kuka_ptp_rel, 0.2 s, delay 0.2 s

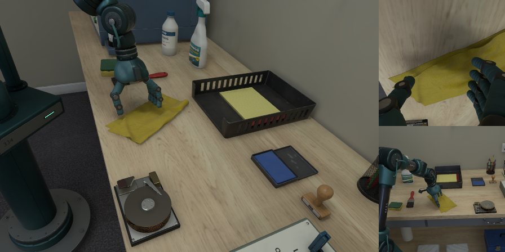R joints -19 22 111 9 36 -40, 549 129 39, 21 -7 -97, 61 79 8, 96, tips 0 -58 144, 35 56 147, 12 56 147, -12 56 147, -35 56 147. Camera 897 -433 483, -23 75 -62, 93 36 9

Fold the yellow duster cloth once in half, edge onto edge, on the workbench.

PTP_REL {A1 0.42, A2 0.21, A3 0.76, A4 -0.16, A5 -0.98, A6 0.06}
GRIP(96.4)
